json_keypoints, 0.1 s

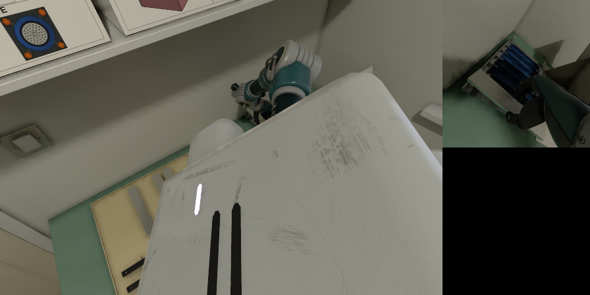R 10 -776 921, 0 1 -100, -80 -60 0, 29, tips 18 24 125, 24 69 125, 7 67 125, -10 42 56, -22 42 51. Base. Camera 107 2 1649, 8 -65 -76, -100 -5 -7
{"arm": {"points": [10.3, -777.1, 1040.9, 29.8, -761.4, 921.0, -9.5, -791.0, 920.9], "thumb": [17.7, 24.0, 124.6], "index": [23.7, 69.0, 124.7], "middle": [6.5, 67.4, 125.4], "ring": [-10.4, 42.5, 56.0], "little": [-21.9, 41.5, 50.7]}, "base": [0.0, 0.0, 0.000]}

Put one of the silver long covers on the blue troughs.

{"arm": {"points": [-21.3, -801.5, 1035.0, -8.9, -791.5, 915.0, -35.0, -811.2, 915.1], "thumb": [16.1, 38.8, 121.3], "index": [22.4, 62.0, 123.5], "middle": [6.3, 61.1, 123.4], "ring": [-10.6, 42.7, 55.9], "little": [-21.5, 41.5, 50.6]}}
